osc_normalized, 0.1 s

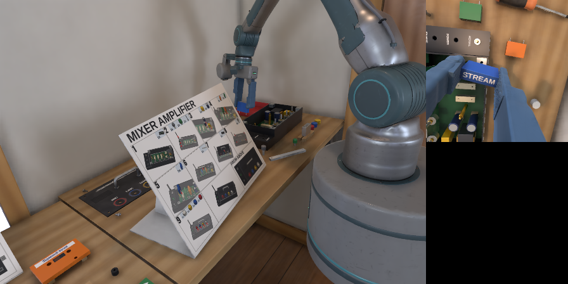R 555 -197 929, 3 20 -98, 98 -18 0, 48. Base. Camera -46 691 1282, 58 -69 -43, -78 -62 -7

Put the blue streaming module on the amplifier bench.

[0.134, 0.063, -0.018, 0.134, -0.048, -0.136, 0.13, 0.000, 0.000, 0.000]
